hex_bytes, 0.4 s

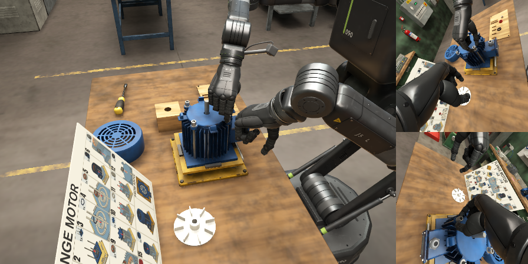R 79 500 678, 0 100 -1, -32 -1 -95, 8, tips 15 30 124, 15 63 125, 6 43 73, -9 40 65, -21 39 59. L 125 460 508, 0 100 0, 72 0 -69, 22, tips 15 -21 124, 15 -72 125, 6 -44 74, -10 -40 66, -21 -39 59. Base. Camera 702, -1 64 77, 100 1 0

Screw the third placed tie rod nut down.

87B7377F7800800800EA78008008008008008007FF80D80780080C809800800800800800800800800800C57800800800800800800800800800800800800800800800800800800
